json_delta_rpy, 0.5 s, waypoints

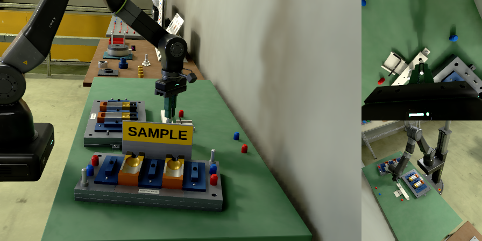R 562 71 945, 0 0 -100, -70 -71 0, 11. Base. Camera 423 -1146 1412, 13 92 -37, 99 -12 6

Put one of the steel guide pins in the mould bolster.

{"arm": {"position": {"x": -79.7, "y": -54.0, "z": 13.9}, "rotation": {"roll": -0.8, "pitch": -0.5, "yaw": -0.3}, "grip": 0.00}, "base": {"forward": -0.1, "left": 0.0, "turn_left": 0.0}}
